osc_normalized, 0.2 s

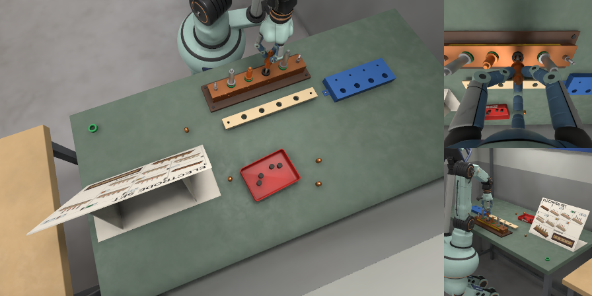R 229 155 144, 0 1 -100, 35 94 1, 14, tips 0 -15 146, 13 7 147, -13 8 146. Base. Camera 716 -91 760, -30 4 -95, 19 98 -2

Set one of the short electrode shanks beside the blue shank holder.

[0.012, 0.023, 0.145, 0.000, 0.000, 0.000, 1.00, 0.000, 0.000, 0.000, -0.009, -0.004, -0.003, 0.007, -0.003, -0.001, 0.000, 0.000, 0.000]
